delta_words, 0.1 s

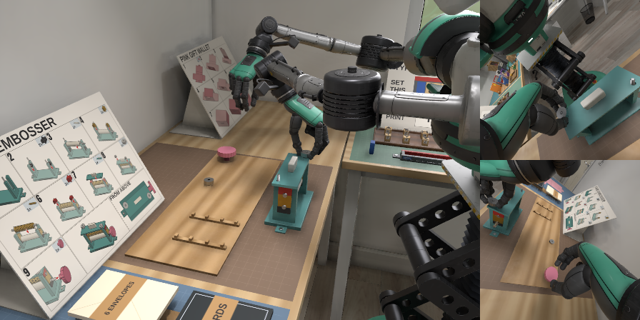R 28 382 1203, 0 100 -1, -58 -1 -81, 28, tips 15 25 124, 23 69 126, 6 68 126, -10 40 66, -21 39 60. L 165 431 981, 1 100 0, -91 1 42, 14, tips 15 -32 124, 24 -61 125, 5 -61 125, -10 -43 56, -22 -42 51. Base. Camera 1295, 0 42 91, 100 -1 0

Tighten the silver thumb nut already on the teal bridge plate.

R right 0 close 1t499499500i500500500m500500500r500500499l500500500 L right 1 near 1 tipnear 1 ccw 6 open 4t501501500i500498500m500498500r500500500l500500500
